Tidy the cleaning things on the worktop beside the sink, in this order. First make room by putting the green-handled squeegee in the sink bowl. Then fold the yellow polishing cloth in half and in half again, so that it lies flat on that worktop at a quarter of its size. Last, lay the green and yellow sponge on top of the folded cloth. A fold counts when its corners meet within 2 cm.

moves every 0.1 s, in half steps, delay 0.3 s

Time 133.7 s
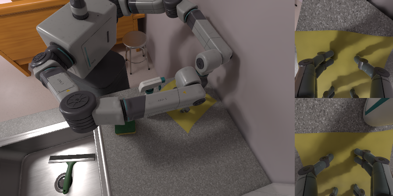C562 R538670326500600500431500573050t500466646i512533646m488533646e451603292 L562670348501600500568499427050t500534645i512467646m488467646e534605439

Rt500499500
R498506500501500502500
Lt500502500
Rm500499500
Rt500501501i500497500m500497500 Lt500499500i500502500m500502500
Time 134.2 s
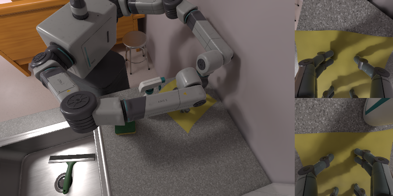C562 R538670326499600501432499573050t500467645i512533647m488534647e451603292 L562670348499600501569501427050t500533645i512467647m488467647e533605437

Rt500504501i500495500m500495500 Lt500496501i500505500m500505500
R498506500498498500500m500495500 L500506502502500500500
R498506500t500504500i500495500m500495500 L502506500t500496500i500505500m500505500
R500506498t500505500i500495500m500495500 L502506499t500495500i500505500m500505500
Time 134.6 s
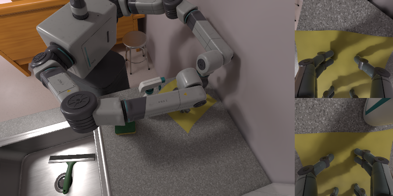C562 R539670326499600502432498573047t500468645i512532647m488532647e451603292 L562670348499600501569501427048t500533645i512468647m488468647e533605437

R501506496t500505500i500495500m500495500 L502508499t500495500i500505500m500505500
R503506495t500505500i500495500m500495500 L502506499501502502500i500505500m500505500
R503506497t500505500i500495500m500495500 L502506499t500496500i500505500m500505500
R503506497t500504500i500495500m500495500 L502508499t500496500i500505500m500505500
